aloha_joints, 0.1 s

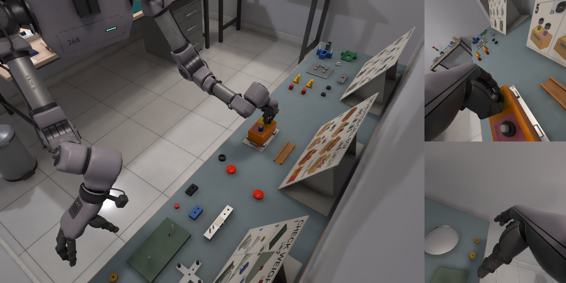R joints 28 1 97 140 111 -110, 562 -289 1039, 11 -1 -99, 5 -100 2, 96, tips 15 -12 123, 26 105 124, 5 106 125, -16 106 122, -40 102 103. L joints 9 17 80 -19 -97 100, 413 505 887, 0 0 -100, 26 -97 0, 24, tips 15 -28 124, 22 -67 125, 5 -68 125, -12 -42 56, -28 -39 51. Torso joints 576. Base. Camera 988 -228 1720, -55 41 -73, 62 79 -2
[0.154, 0.300, 1.395, -0.339, -1.685, 1.751, 0.25, 0.015, -0.028, 0.124, 0.022, -0.067, 0.125, 0.005, -0.068, 0.125, -0.012, -0.042, 0.056, -0.028, -0.039, 0.051, 0.487, 0.022, 1.701, 2.451, 1.940, -1.928, 1.00, 0.015, -0.012, 0.123, 0.026, 0.105, 0.124, 0.005, 0.106, 0.125, -0.016, 0.106, 0.122, -0.040, 0.102, 0.103, 0.576, 0.000, 0.000, 0.000]

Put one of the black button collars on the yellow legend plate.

[0.091, 0.315, 1.469, -0.334, -1.599, 1.622, 0.10, 0.018, -0.052, 0.116, 0.021, -0.055, 0.122, 0.005, -0.056, 0.121, -0.012, -0.043, 0.056, -0.028, -0.040, 0.051, 0.487, 0.022, 1.702, 2.451, 1.940, -1.929, 1.00, 0.015, -0.012, 0.123, 0.026, 0.105, 0.124, 0.005, 0.106, 0.125, -0.016, 0.106, 0.122, -0.040, 0.102, 0.103, 0.576, 0.000, 0.000, 0.000]
